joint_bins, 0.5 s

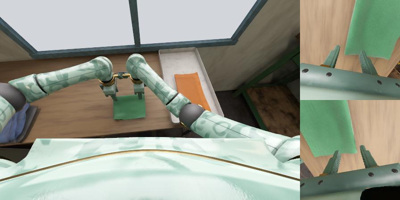R joints 38 -14 -43 70 64 -132 -1, 427 56 839, -5 1 -100, 99 11 -5, 50. L joints 58 41 -78 101 93 -99 5, 417 191 835, -5 -2 -100, -99 -11 5, 50. Torso joints 370. Base. Head 0 64. Camera 118 0 1385, 44 0 -90, 0 -100 0

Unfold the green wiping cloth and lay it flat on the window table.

132 127 129 121 127 131 125 123 129 125 129 121 131 128 123 120 128 128 128 128 128 128
